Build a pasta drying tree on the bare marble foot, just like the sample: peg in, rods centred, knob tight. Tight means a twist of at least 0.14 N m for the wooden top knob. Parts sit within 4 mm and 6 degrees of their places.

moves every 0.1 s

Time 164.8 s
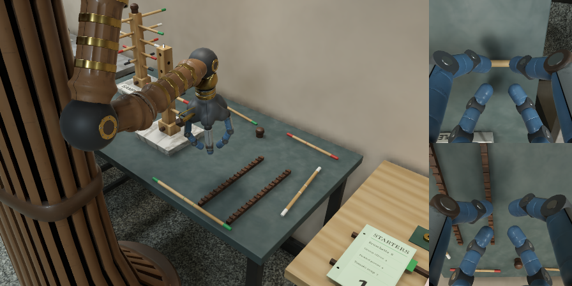C536 R498685505506600506497494600036t500472679i528500679m500528679r472500679e439608413 L340716657500600500400500499039t500530679i530500679m500470679r470500679e305607567

R507524461497499502500
R505526463497500502500
R502528464497500502500
R501529465498499502500
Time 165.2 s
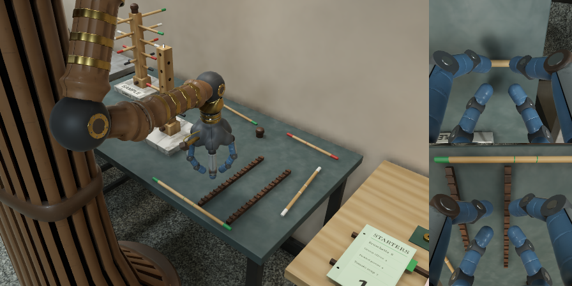C536 R499697489502600502496498600036t500472679i528500679m500528679r472500679e437604407 L340716657500600500400500499039t500530679i530500679m500470679r470500679e305607567

R500530465498499502500
R499530468
R497529472499500501500
R497526478
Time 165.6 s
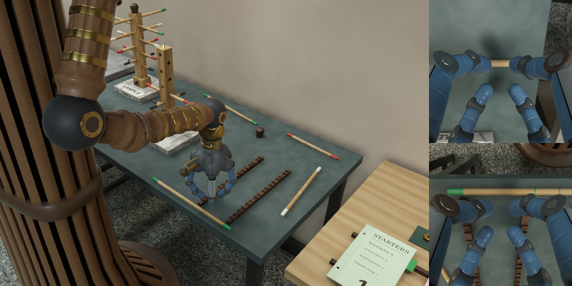C536 R498710476500600500496500600036t500472679i528500679m500528679r472500679e436601403 L340716657500600500400500499039t500530679i530500679m500470679r470500679e305607567

R498522484
R499516489
R500510493
hold
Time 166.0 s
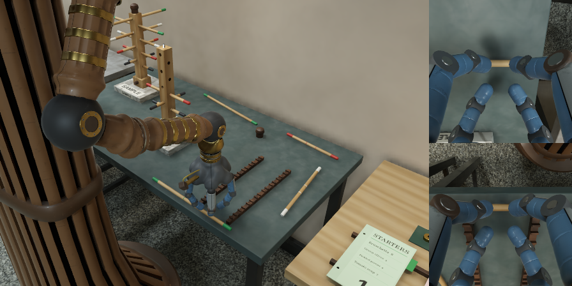C536 R498717472500600500496500600036t500472679i528500679m500528679r472500679e436600402 L340716657500600500400500499039t500530679i530500679m500470679r470500679e305607567

R500501499
R500500499
hold
Lt500499500i499500500m500502500r501500500
L500500499t500495500i496500500m500506500r505500500
L501502499
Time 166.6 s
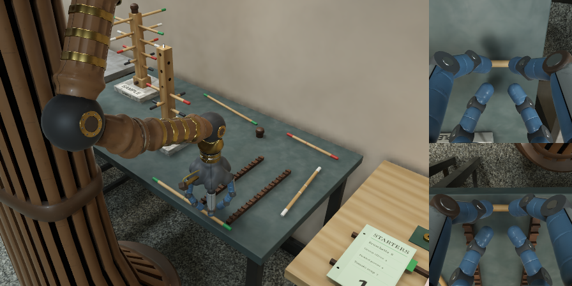C536 R498717472500600500496500600036t500472679i528500679m500528679r472500679e436600402 L340716657500600500400500499034t500527679i528500679m500473679r472500679e305607567

L501505499t500495500i496500500m500505500r505500500
L500507500t500499500m500501499r501500500
L500508500t500497499i495500498m500506497r505500498
L500509500t500499500i499500500m500501500r501500500
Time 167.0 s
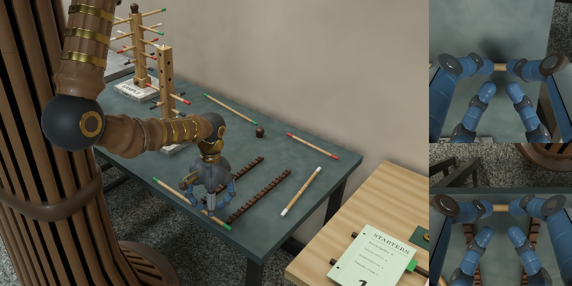C536 R498717472500600500496500600036t500472679i528500679m500528679r472500679e436600402 L340720657500600500400500499025t500524678i524500678m500478678r476500678e307607568

L500509501i498500499m500502499r502500499
L500509501t500496498i494500497m500506497r506500497
L500508501t500500501i501500501m500499501r500500501
L501506501t500499500i500501500m500501500r501500500
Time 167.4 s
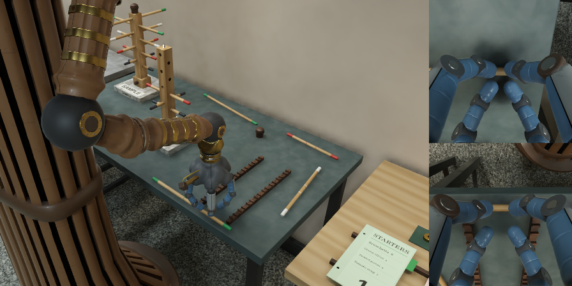C536 R498717472500600500496500600036t500472679i528500679m500528679r472500679e436600402 L340724658500600500400500499021t500522678i522500677m500480677r479500677e309607570

L500504500t500497498i496500498m500504498r504500498
L500503499t500501500i500500501m500498501r499500501
L500502498
L500501498i505500502r496500502
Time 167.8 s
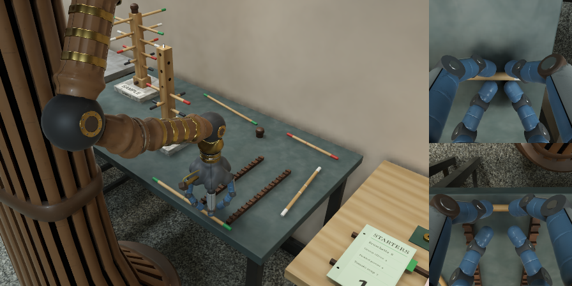C536 R498717472500600500496500600036t500472679i528500679m500528679r472500679e436600402 L340726658500600500400500499023t500522678i522500678m500479678r479500678e309607571

L500501498t500501501i501500501m500497501r498500501
hold
L500501499
L500501499
Lt500501501
Lr499500501
Lt500500501i499500501m500501501r500500501
Lt500496500i493500500m500507500r504500500
Lt500495500i495500500m500510500r505500500
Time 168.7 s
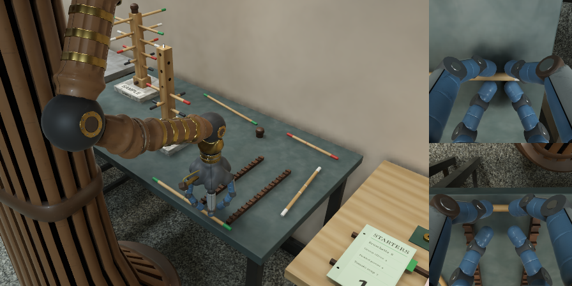C536 R498717472500600500496500600036t500472679i528500679m500528679r472500679e436600402 L340726658500600500400500499020t500520679i520500679m500480679r479500679e309607571

L500501499t500495500i494500500m500506500r506500500
Lt500499500i499500500m500501500r501500500
Lt500496497i493499496m501505496r505501497
Lt500495497i491499495m501508495r507501496
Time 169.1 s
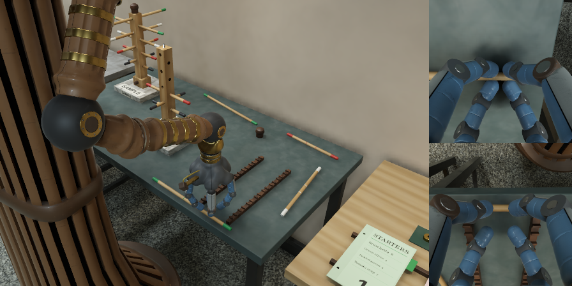C536 R498717472500600500496500600036t500472679i528500679m500528679r472500679e436600402 L340726658500600500400500499015t500518678i517501679m499483679r482499679e309607571

Li492499495
Li494498497m502507497r506501497
L500500499r505502497
Li496497498r505503497
Lm503506497
L500501499
hold
Li496496498r503504498
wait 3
L500500500
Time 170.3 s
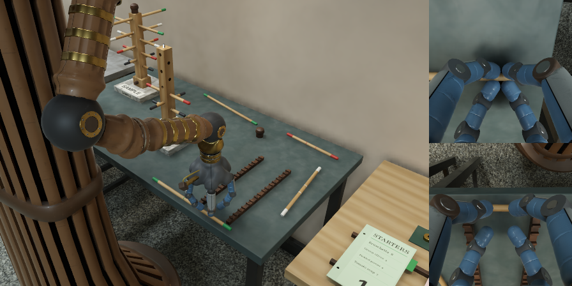C536 R498717472500600500496500600036t500472679i528500679m500528679r472500679e436600402 L340726658500600500400500499013t500517678i515501678m499484678r484499677e309607571

L500497499
L500494499
L499492499
L499491500t500497498i495496497m504506497r504504498
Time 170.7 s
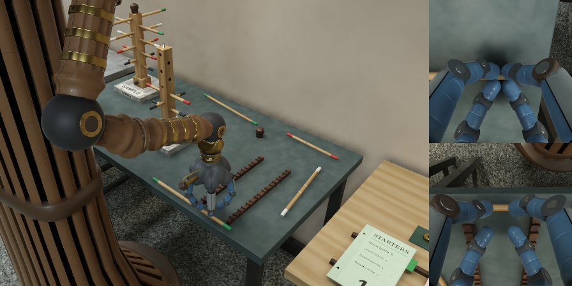C536 R498717472500600500496500600036t500472679i528500679m500528679r472500679e436600402 L340723658500600500400500499010t500516678i515501677m499485678r484500677e308607570

L499491499t500496497i493496496m504507496r506504497
L500492499t500495497i492496496m504508495r507503497
L500494499i490499495m501509495r509500496
L500496499i489499494m501511494r510500495
